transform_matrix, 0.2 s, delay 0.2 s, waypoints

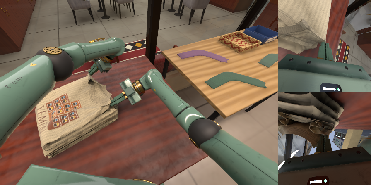R 414 170 110, -51 80 -33, -66 -61 -44, 2. L 591 338 118, -20 71 -68, 66 61 44, 2. Base. Head 8 52. Camera 145 11 556, 61 8 -79, 14 -99 0
right matrix: 0.551 -0.663 -0.507 0.414 0.003 -0.606 0.795 0.170 -0.835 -0.440 -0.331 0.110; gripper: 0.002
left matrix: -0.727 0.656 -0.202 0.591 0.353 0.610 0.709 0.338 0.589 0.444 -0.675 0.118; gripper: 0.002
base: 0.000 0.000 0.000
head: 0.139 0.907

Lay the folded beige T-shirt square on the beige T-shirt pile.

right matrix: 0.535 -0.659 -0.528 0.413 0.034 -0.607 0.794 0.165 -0.844 -0.443 -0.303 0.106; gripper: 0.000
left matrix: -0.737 0.651 -0.183 0.590 0.347 0.597 0.724 0.334 0.580 0.469 -0.666 0.112; gripper: 0.000
head: 0.136 0.907
